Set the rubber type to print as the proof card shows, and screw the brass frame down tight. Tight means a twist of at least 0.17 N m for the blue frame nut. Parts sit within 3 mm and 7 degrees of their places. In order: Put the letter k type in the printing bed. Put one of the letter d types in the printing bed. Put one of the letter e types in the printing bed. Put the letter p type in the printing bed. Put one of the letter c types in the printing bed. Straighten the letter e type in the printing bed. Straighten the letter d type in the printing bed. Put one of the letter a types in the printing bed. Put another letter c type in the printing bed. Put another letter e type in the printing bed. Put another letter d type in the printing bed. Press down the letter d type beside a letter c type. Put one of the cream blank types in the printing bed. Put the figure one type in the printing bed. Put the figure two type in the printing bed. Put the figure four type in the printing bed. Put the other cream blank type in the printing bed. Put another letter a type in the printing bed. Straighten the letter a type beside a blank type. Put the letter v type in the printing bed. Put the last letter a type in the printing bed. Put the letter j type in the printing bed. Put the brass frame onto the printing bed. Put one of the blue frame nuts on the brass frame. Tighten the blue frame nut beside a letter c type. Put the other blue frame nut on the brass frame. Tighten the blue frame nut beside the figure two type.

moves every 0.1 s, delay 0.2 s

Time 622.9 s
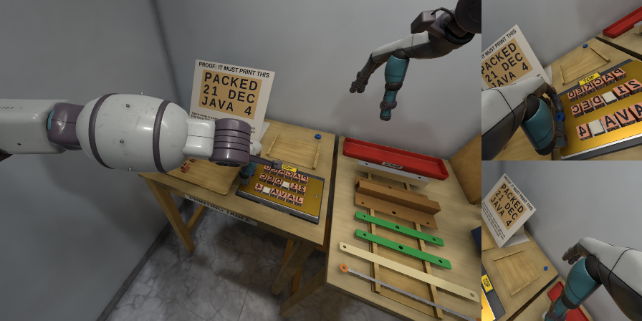C546 R585561365500600500495500600119t521486652i530630654m506630654e657564269 L507617348500600500475500403007t520463633i531425636m508445590e385544312 E497546

Lt497492498i502507498
Lt498492498
Lt495499499i503499500
Lt494501500i503496501
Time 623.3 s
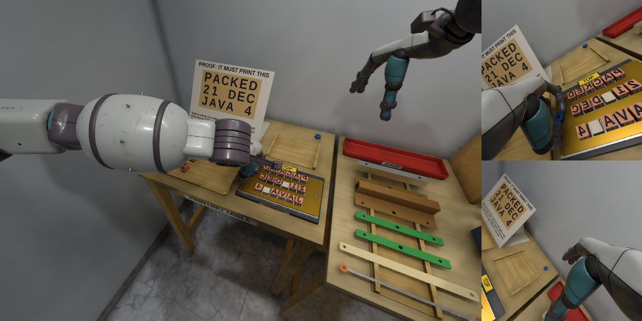C546 R585561365500600500495500600119t521486652i530630654m506630654e657564269 L507617348500600500475500403002t514460633i538429635m508445590e385545312 E497546

Lt496503500i502495500
Lt503504500i497494500
Lt510505500i491494500
Lt514504500i488495500
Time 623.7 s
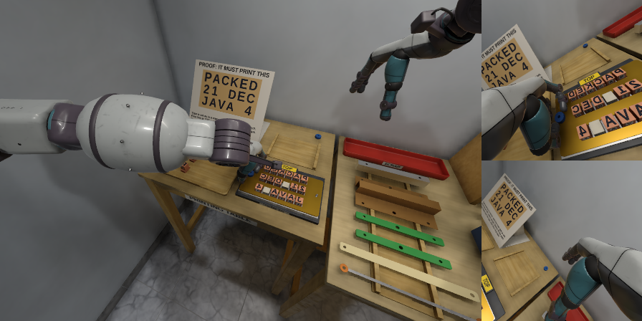C546 R585561365500600500495500600119t521486652i530630654m506630654e657564268 L507617348500600500475500403006t508462633i540425635m508445590e385545312 E497546

Lt511502500i490498500
Lt506499499i495502499
Lt502496499i498506499
Lt501494499i500507499
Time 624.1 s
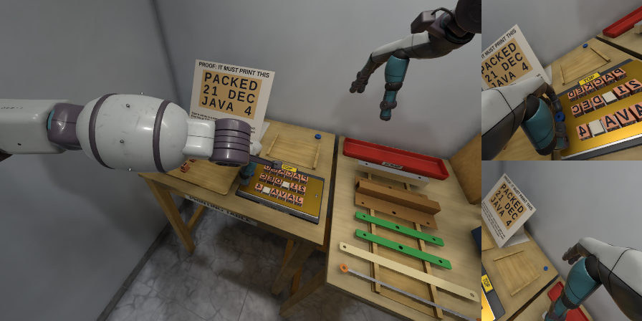C546 R585561365500600500495500600119t521486652i530630654m506630654e657564269 L507617348500600500475500403013t523466633i527420635m508445590e385545312 E497546

Lt500494499i501506499
Lt499495499i502505499
Lt497495498i503505498
Lt496494498i504506498
Lt495494499i505506498
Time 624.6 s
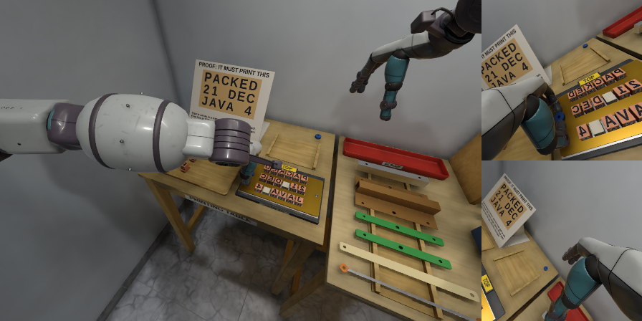C546 R585561365500600500495500600119t521486652i530630654m506630654e657564269 L507617348500600500474500403009t523463633i527424636m508445590e385544312 E497546

Lt495493499i505507498
Lt495492499i504507498
Lt495492498i502507498
Lt496492498i501506498
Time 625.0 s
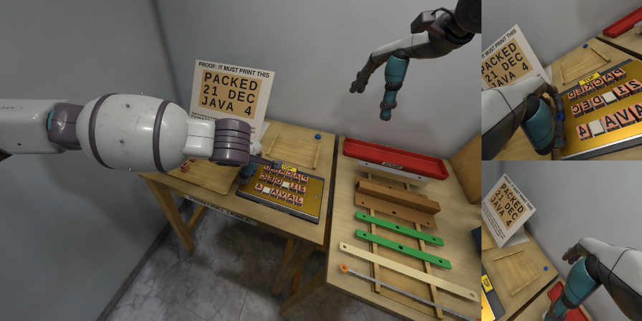C546 R585561365500600500495500600119t521486652i530630654m506630654e657564269 L507617348500600500475500403006t518462633i534425636m508445590e385545312 E497546

Lt495498499i503500500
Lt494501499i504497500
Li504496501
Lt500503500i499495500
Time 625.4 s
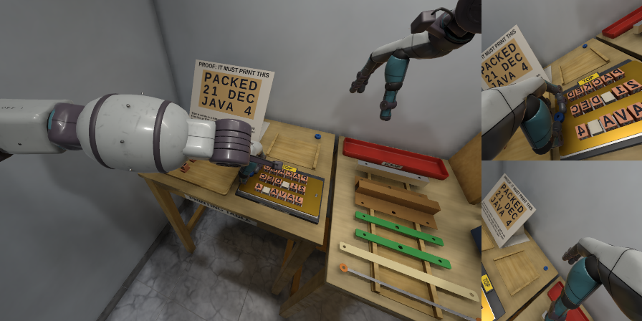C546 R585561365500600500495500600119t521486652i530630654m506630654e657564269 L507617347500600500475500403002t513460633i538430635m508445590e385545312 E497546

Lt507504500i493494500
Lt513505500i489494500
Lt513504500i489496500
Lt508501500i493500500
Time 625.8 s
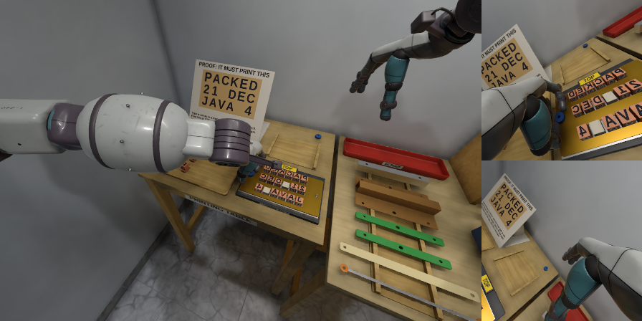C546 R585561365500600500495500600119t521486652i530630654m506630654e657564269 L507617348500600500475500403008t511463633i538423635m508445590e385545312 E497546

Lt504497499i497505499
Lt501494499i499508499
Lt499494499i500507499
Li501505498
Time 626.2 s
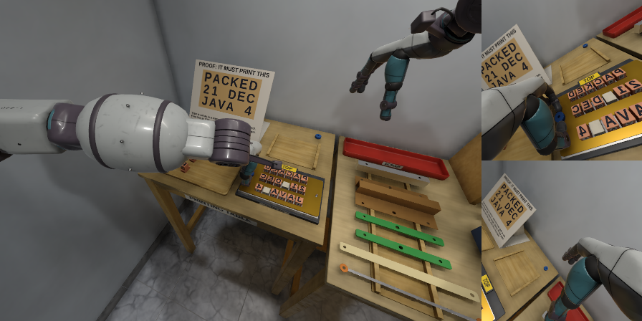C546 R585561365500600500495500600119t521486652i530630654m506630654e657564269 L507617348500600500475500403011t524465632i527421635m508445590e385545312 E497546

Lt498495499i503505498
Lt497495499i504505498
Lt495494498i504506498
Lt494493498i504507498
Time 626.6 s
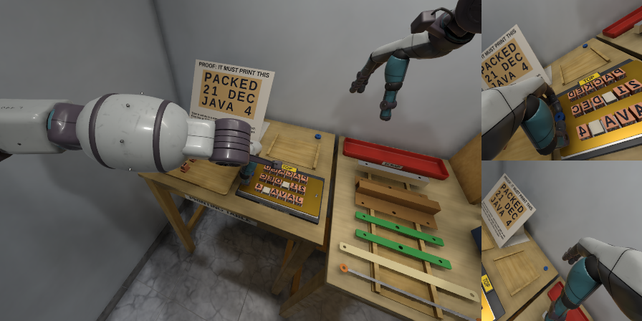C546 R585561365500600500495500600119t521486652i530630654m506630654e657564269 L507617348500600500475500403008t523463633i528424636m508445590e385544312 E497546

Lt494492498i504507498
L500500500t496492499i504507498
Lt497492499i503507498
Lt496497500i503502500
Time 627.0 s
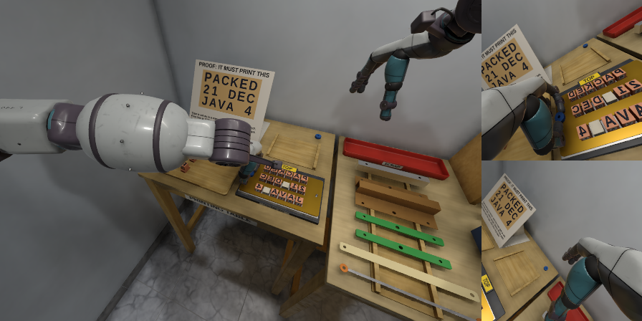C546 R585561365500600500495500600119t521486652i530630654m506630654e657564269 L507617348500600500475500403005t516461633i535426636m508445590e385544312 E497546

Lt495500499i503498500
Lt494502499i503496500
Lt498503500i501496500
Lt505504500i496494500
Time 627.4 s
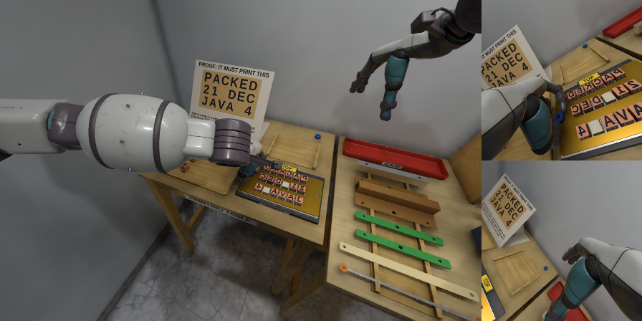C546 R585561365500600500495500600119t521486652i530630654m506630654e657564269 L507617348500600500475500403003t510460633i540428635m508445590e385544312 E497546

L500499500t511504500i490494500
Lt513504500i488495500
Lt510502500i491499500
Lt505499500i496503500
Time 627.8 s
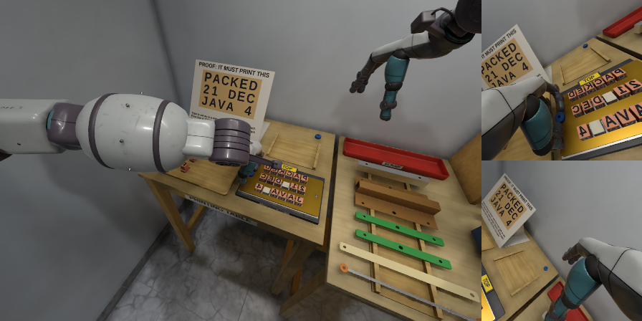C546 R585561365500600500495500600119t521486652i530630654m506630654e657564269 L507617348500600500475500403011t517464633i533420635m508445590e385544312 E497546

Lt502495499i499507499
Lt501494499i500507499
Lt499495499
Lt498495499i502505498
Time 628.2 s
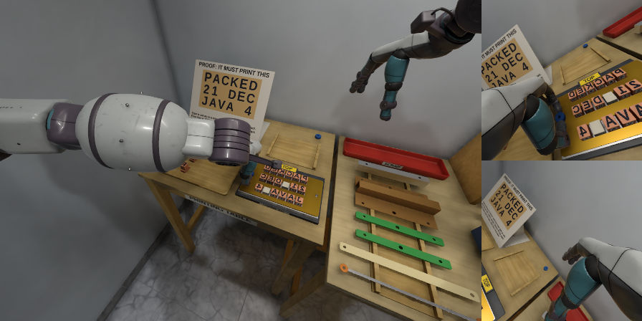C546 R585561365500600500495500600119t521486652i530630654m506630654e657564269 L507617348500600500475500403010t524464633i527423635m508445590e385544312 E497546

Lt497495499i503506498
Lt496494498i504506498
Lt495494498i505507498
Lt494493498i505507498
Lt495492499i504507498
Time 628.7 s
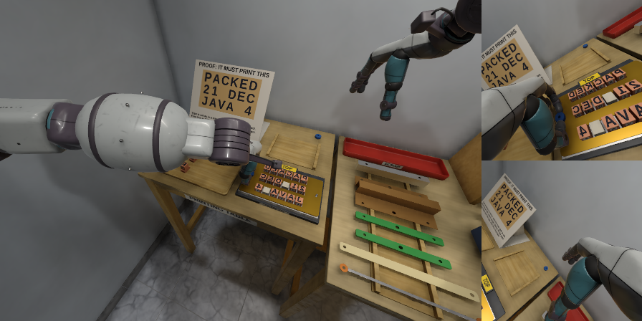C546 R585561365500600500495500600119t521486652i530630654m506630654e657564269 L507617348500600500475500403008t522463633i530424636m508445590e385544312 E497546

Lt496492499i502507498
Lt497492499
Lt495499500i503500500
Lt494502500i504497500
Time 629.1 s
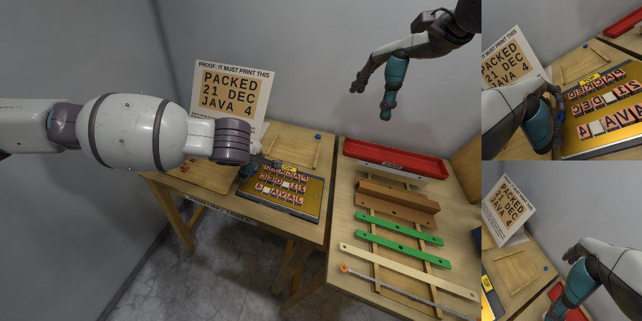C546 R585561365500600500495500600119t521486652i530630654m506630654e657564269 L507617348500600500475500403003t515460633i537428636m508445590e385544312 E497546

Li503496500
L500500501t502504499i499495500
Lt509504499i492494500
Lt513505500i488494500
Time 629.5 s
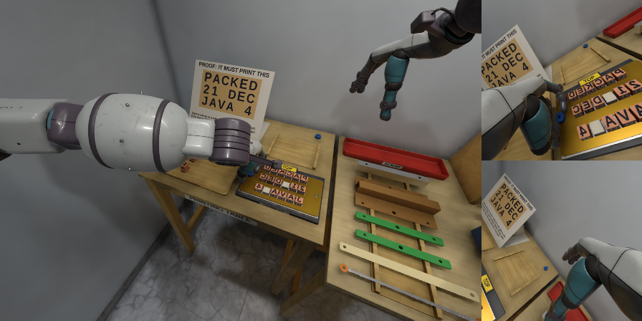C546 R585561365500600500495500600119t521486652i530630654m506630654e657564268 L507617348500600500475500403005t509461633i541426636m508445590e385544312 E497546

Lt512503500i489497500
Lt507500500i494501499
Lt503496499i498505499
Lt501494499i500508499
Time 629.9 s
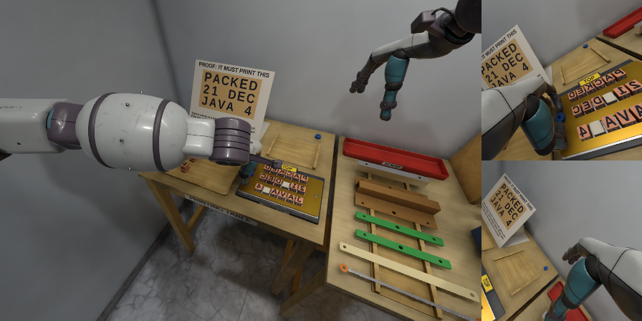C546 R585561365500600500495500600119t521486652i530630654m506630654e657564269 L507617348500600500475500403013t522466633i529420636m508445590e385544312 E497546

Lt499494499
Li501505499
Lt497495499i502505498
Lt496495499i504505498
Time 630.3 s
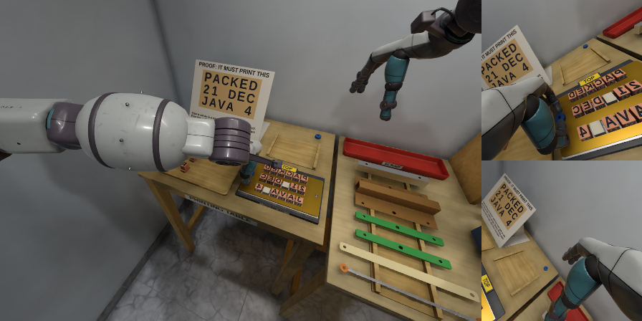C546 R585561365500600500495500600119t521486652i530630654m506630654e657564269 L507617348500600500474500403008t524463633i527424636m508445590e385544312 E497546

Lt495494498i505506498
Lt494493498i505507498
Lt494492498i504507498
Lt495492499i503507498
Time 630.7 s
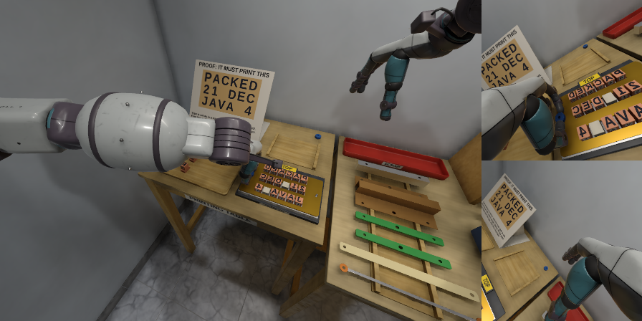C546 R585561365500600500495500600119t521486652i530630654m506630654e657564269 L507616348500600500475500403007t520462633i532425636m508445590e385544312 E497546

Lt497492499
Lt495498500i502501500
Lt495501500i504498500
Lt495502499i504496500
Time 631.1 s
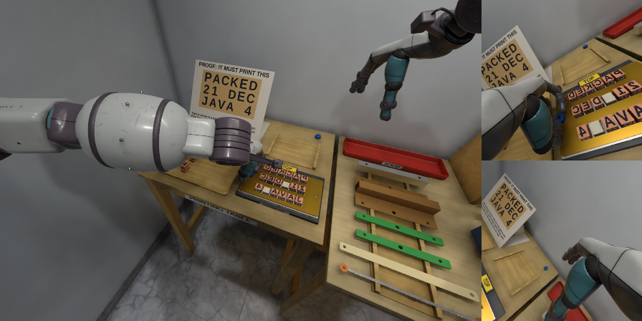C546 R585561365500600500495500600119t521486652i530630654m506630654e657564269 L507616348500600500475500403002t513459633i538429635m508445590e385544312 E497546

Lt499504500i501495500
L500500500t506504500i494494500
L500499499t512505500i489494500
Lt513504500i488496500
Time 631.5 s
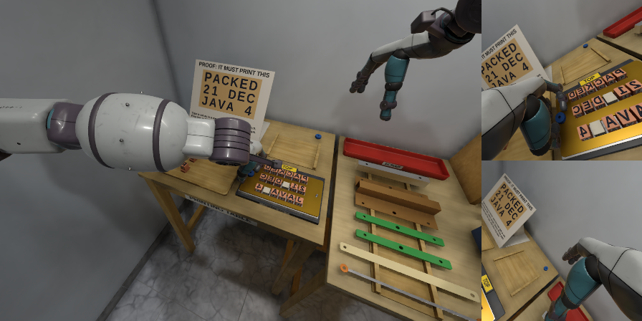C546 R585561365500600500495500600119t521486652i530630654m506630654e657564268 L507617348500600500475500403008t511463633i539423636m508445590e385544312 E497546

Lt509501500i492500500
Lt504497499i496504499
Lt501494499i499507499
Lt501494499i501507499
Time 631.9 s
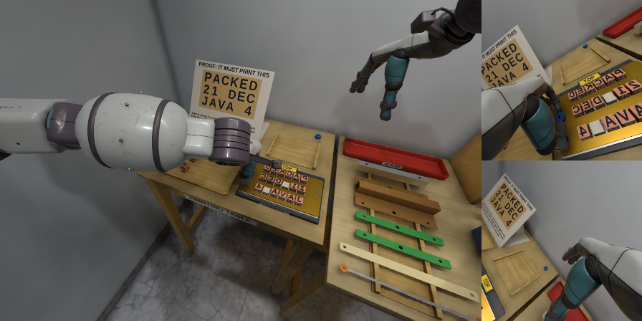C546 R585561365500600500495500600119t521486652i530630654m506630654e657564269 L507617348500600500475500403013t524466633i527420635m508445590e385544312 E497546

Lt499495499
Lt498496499i502506498
Lt497495499i503506498
Lt495495499i504506498
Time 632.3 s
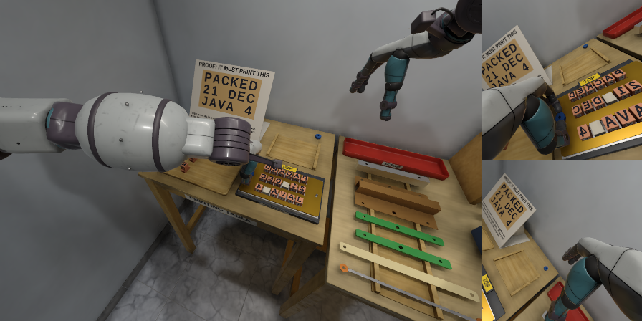C546 R585561365500600500495500600119t521486652i530630654m506630654e657564269 L507616348500600500474500403008t524463633i527423636m508445590e385544312 E497546

Lt494494499i505507498
Lt494493498i505508497
Lt495492499i504508498
Lt496493499i502507498
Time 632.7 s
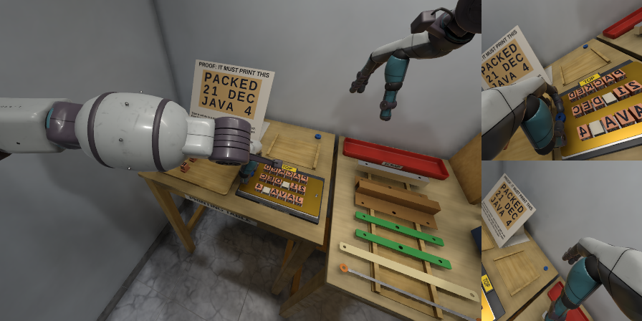C546 R585561365500600500495500600119t521486652i530630654m506630654e657564269 L507616348500600500475500403006t518461633i533425636m508445590e385544312 E497546

Lt497493499i500506498
Lt495500500i502499500
Lt494503499i503496500
Lt497504500i503495500
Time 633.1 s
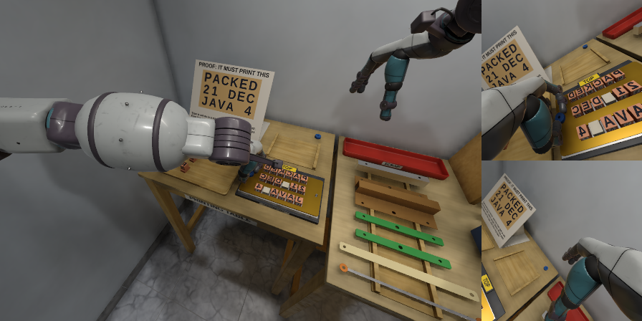C546 R585561365500600500495500600119t521486652i530630654m506630654e656564269 L507616347500600500475500403000t513458633i538430635m508445590e385544312 E497546

Lt503505500i498494500
Lt510505500i491494500
Lt513504500i487495500
Lt511502500i490498500
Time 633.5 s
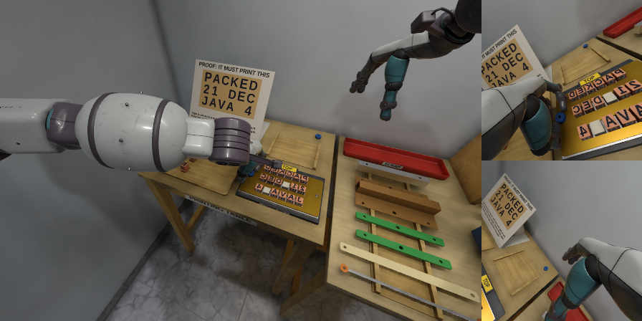C546 R585561365500600500495500600119t521486652i530630654m506630654e657564268 L507617348500600500475500403009t511463633i539423635m508445590e385544312 E497546

Lt506499499i495502499
Lt503496499i499506499
Lt501494499i500508499
Lt499495499
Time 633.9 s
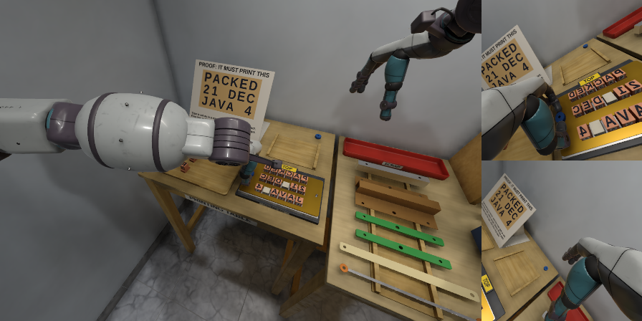C546 R585561365500600500495500600119t521486652i530630654m506630654e657564269 L507617348500600500475500403011t524465632i527421635m508445590e385544312 E497546

L500500500t498495499i501505498
Lt497495499i503505498
Lt496495499i505506498
Lt494494499i505506498
Lt494493499i505507498
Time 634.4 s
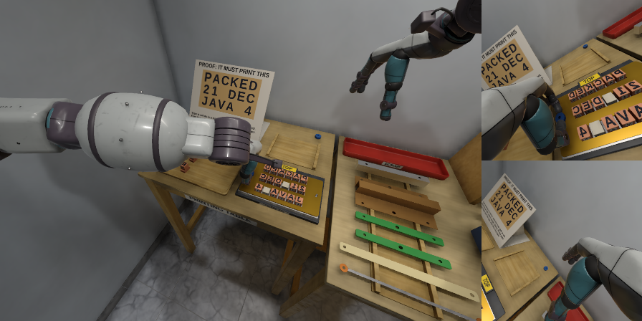C546 R585561365500600500495500600119t521486652i530630654m506630654e657564269 L507616348500600500475500403008t523463633i527424636m508445590e385544312 E497546

Lt494492499i504508498
Lt496493499
Lt497493498i501507498
Lt498495498i500504498
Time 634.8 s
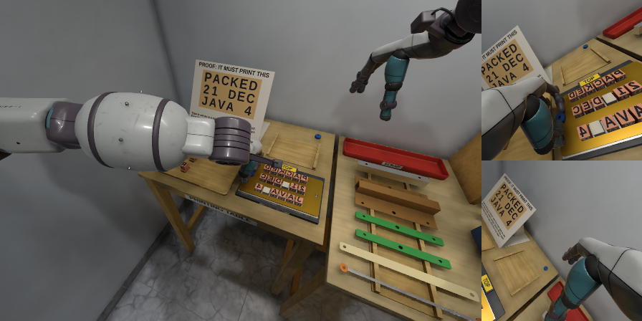C546 R585561365500600500495500600119t521486652i530630654m506630654e657564269 L507616348500600500475500403004t517460633i536427636m508445590e385544312 E497546

Lt497498499i502501499
Lt495502500i503497500
Lt495503500i503496500
Lt501505500i499494500
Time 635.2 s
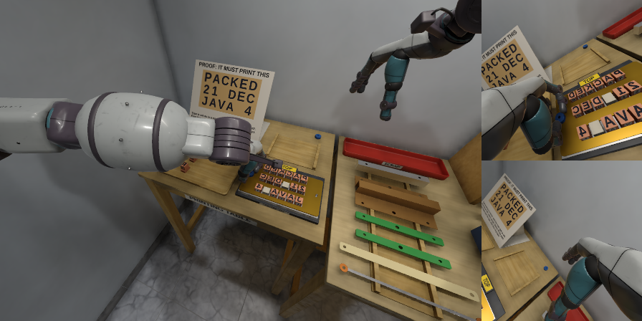C546 R585561365500600500495500600119t521486652i530630654m506630654e657564269 L507616348500600500475500403001t513459633i539430635m508445590e385544312 E497546

Lt508505500i492493500
Lt513504500i488494500
Lt501500500i499500500
Lt499500500i501499500m500500501
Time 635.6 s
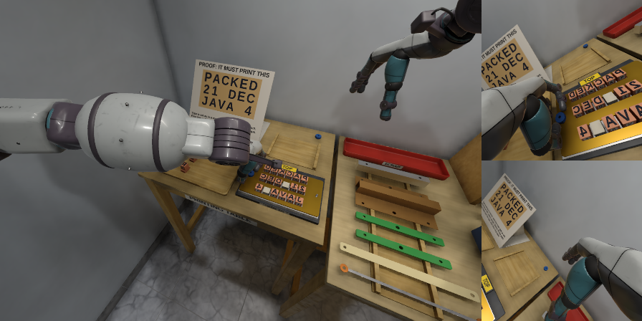C546 R585561365500600500495500600119t521486652i530630654m506630654e657564269 L507617348500600500475500403009t512463633i538423635m508445590e385544312 E497546

Lt505502500i495497500m500500503
Lt508503500i491496500
Lt506498500i494502500
Lt502496500i498505500
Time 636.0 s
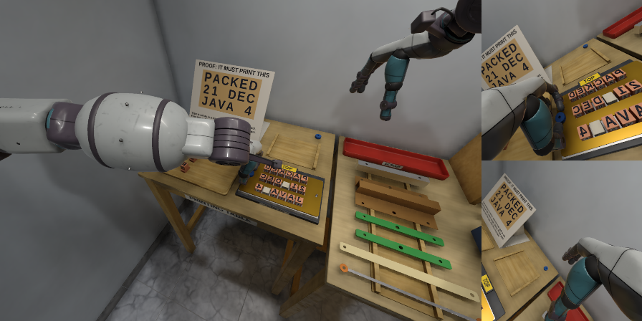C546 R585561365500600500495500600119t521486652i530630654m506630654e657564269 L507617348500600500475500403014t520466633i530418635m508446592e385544312 E497546

Lt501496500i500505500
Lt500501500i500505500
Lt501498499i501504498m500500499
Lt501489495i502511494m500500496
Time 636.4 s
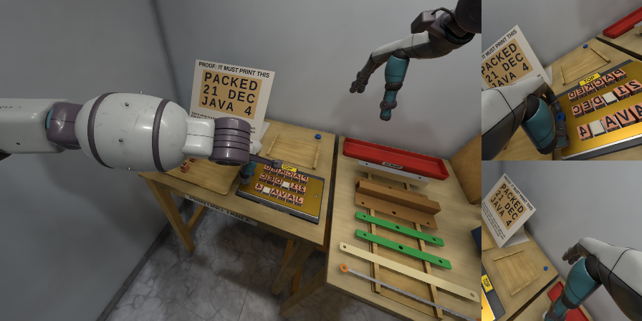C546 R585561365500600500495500600119t521486652i530630654m506630654e657564269 L507617348500600500474500403010t524464633i526422636m508445593e385544312 E497546

Lt503480491i504518490
Lt503479490i504519489m500500496
Lt502478490i503520489m500500496
Lt502478490i501521489m500500496
Lm500500496
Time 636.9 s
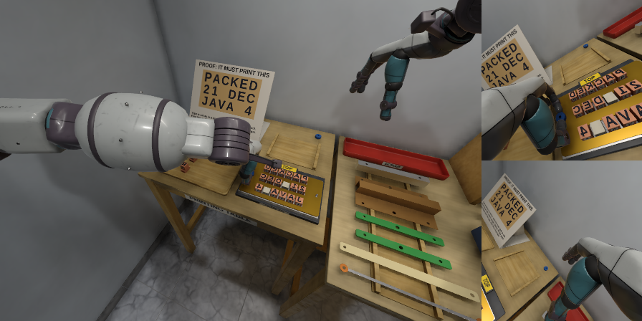C546 R585561365500600500495500600119t521486652i530630654m506630654e657564269 L507617348500600500475500403008t525462633i530424635m509445589e385544312 E497546

L500500500m500500496
L498501501500500500500
Lm500500496
L498501500
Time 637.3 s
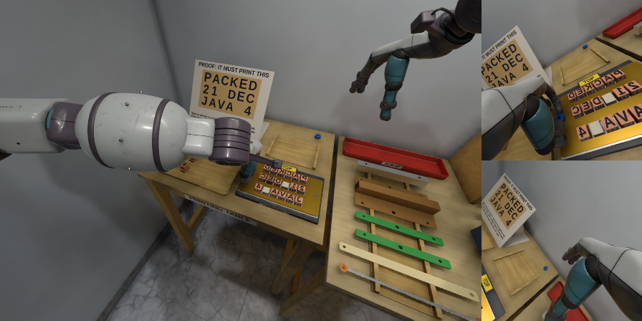C546 R585561365500600500495500600119t521486652i530630654m506630654e656564269 L507616348500600500474500403007t520462633i528424636m509445583e385544312 E497546

L499500500
Lm500499499
hold
L499500500
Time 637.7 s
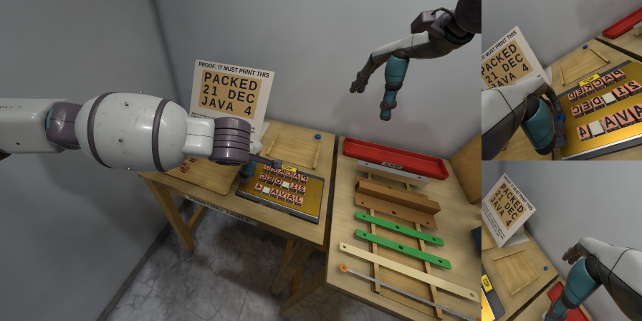C546 R585561365500600500495500600119t521486652i530630654m506630654e657564268 L507616348500600500474500403007t521462633i528424636m509445579e385544312 E497546

hold
hold
L500500500
L500500500500500500500
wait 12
L500500500500500500500
L500500500500502500500
L500500500500503500500
L500500500500503500500
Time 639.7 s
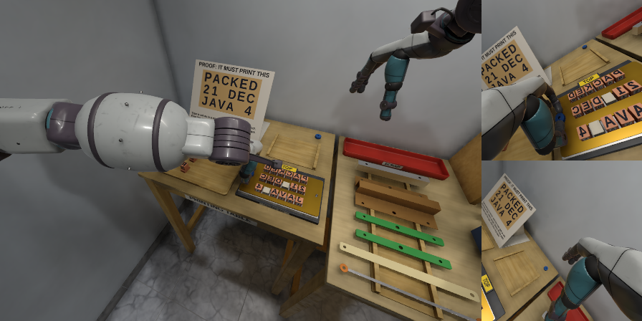C546 R585561365500600500495500600119t521486652i530630654m506630654e657564269 L507616348500600500473500404007t520462633i528424636m509444579e385544312 E497546

L500500501500504500500
L500500501500504500500
L500500500500504500500
L500500500500504500500
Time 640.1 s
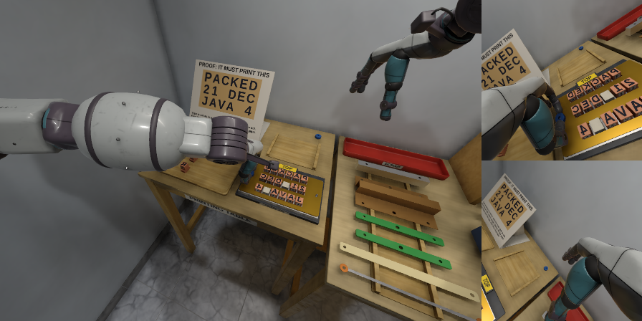C546 R585561365500600500495500600119t521486652i530630654m506630654e657564269 L507616348500600500467500405007t521462633i528424636m509444579e384544311 E497546

L500500500500504500500t504482491i502517490m500500499
L500500500500504500500t503486493i502514492m500499497
L500500501500503500500t503490496i502510495m500499498
L500500501500503499500
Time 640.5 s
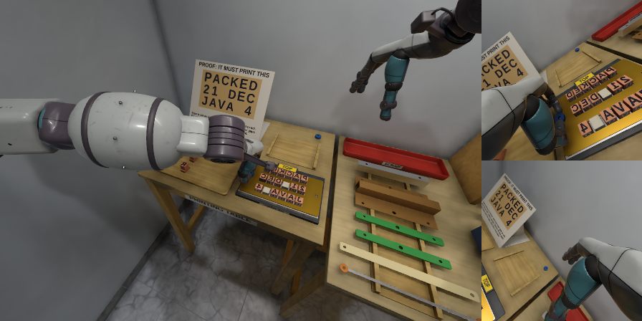C546 R585561365500600500495500600119t521486652i530630654m506630654e657564269 L507616348500600500462500407008t522462633i526424636m509444578e383544310 E497546

L500500500500504499500m500500501
L500501500500504500500t502489495i502511494
L501501500500504500500t501488495m500501501
L501500500500504500500
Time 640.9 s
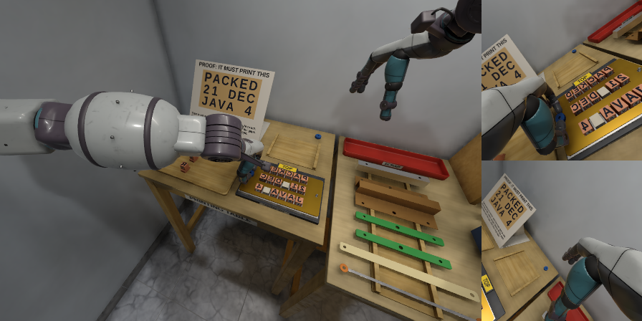C546 R585561365500600500495500600119t521486652i530630654m506630654e657564269 L507616348501600500457500410008t523463634i527424636m509443577e381544309 E497546

L500500500500504500500t502486493i503514492
L500501500500504500500t501483492i503516491
L501501500500504500500t501481491i503518490
L501500500500503500500t501479490i504520488
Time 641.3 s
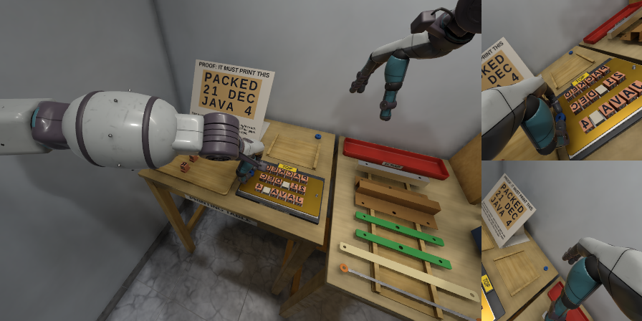C546 R585561365500600500495500600119t521486652i530630654m506630654e657564269 L507616348500600500452500412008t524463633i527424636m509444578e381543309 E497546

L500500500500500500500t501478489i504521487
Li504521487
hold
hold
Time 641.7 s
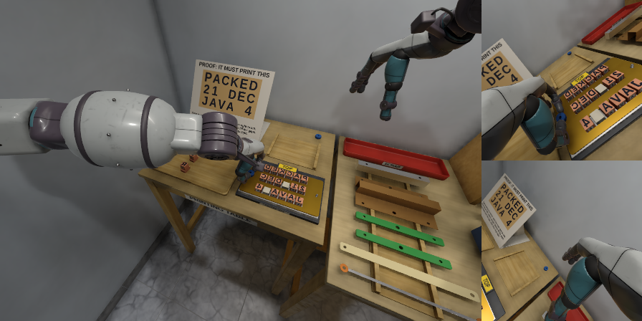C546 R585561365500600500495500600119t521486652i530630654m506630654e657564269 L507616348500600500451501413008t524462634i531425636m509444578e380543308 E497546

hold
Lt502479489
Lt501490496i500510495
Lt500501500i500501500
Li500499500
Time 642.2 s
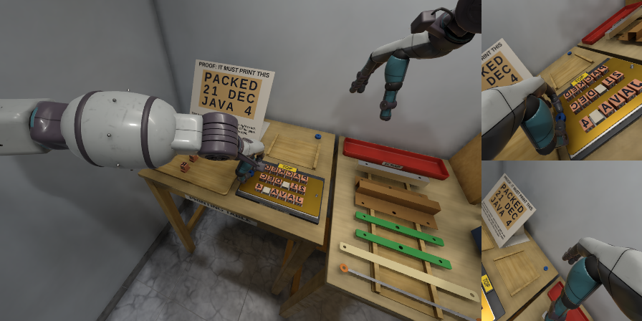C546 R585561365500600500495500600119t521486652i530630654m506630654e657564269 L507616348500600500451500413008t522462633i529424636m509444578e380543308 E497546

Lt500501500
Lt500501500i500498500
Lt500502500i500498500
Lt501506501i500494500m500500502
Lt501508500i498491500m500501507
Lt501509501i497490499m500502509
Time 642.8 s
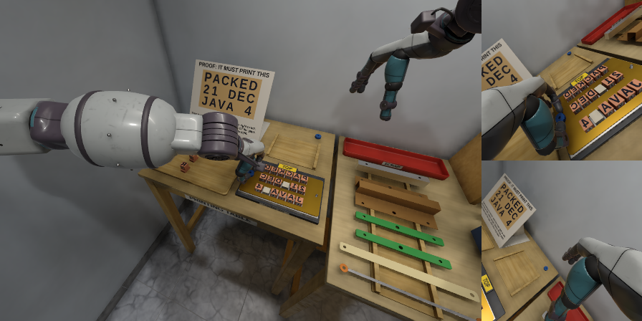C546 R585561365500600500495500600119t521486652i530630654m506630654e657564269 L507616348500600500451500413012t522465633i529422636m509444578e380543308 E497546

Lt501504499m500502509
Li498497499m500500507
Lt501499499m500499505
hold
